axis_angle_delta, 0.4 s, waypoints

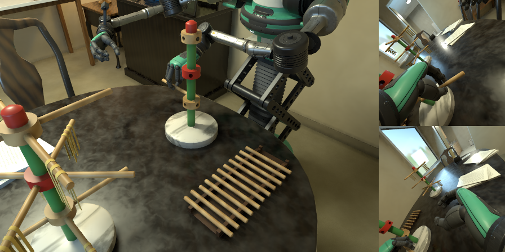R 638 -250 220, -11 96 -27, 99 11 1, 30, tips 15 24 124, 24 69 126, 6 69 125, -10 40 67, -21 39 59. L 500 -55 125, 27 2 -96, -96 -6 -27, 7, tips 15 -35 124, 24 -57 125, 6 -57 125, -10 -42 56, -22 -42 51. Base. Camera 1019 674 627, -50 -61 -61, -78 63 0

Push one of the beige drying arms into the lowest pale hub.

right position: 0.0 0.1 0.0; gripper: 3.0; thumb: 0.0 0.0 0.0; index: 0.0 -0.1 0.0; middle: 0.0 0.0 0.0; ring: 0.0 0.0 0.0; little: 0.0 0.1 0.0
left position: 3.1 -0.1 0.6; rotation: -0.47 -0.73 -0.49 0.6; gripper: 0.0; thumb: 0.1 -1.1 -0.3; index: -0.1 0.6 -0.2; middle: 0.0 0.6 -0.3; ring: 0.0 0.0 0.1; little: 0.1 0.1 0.1
base: 0.0 0.0 0.0
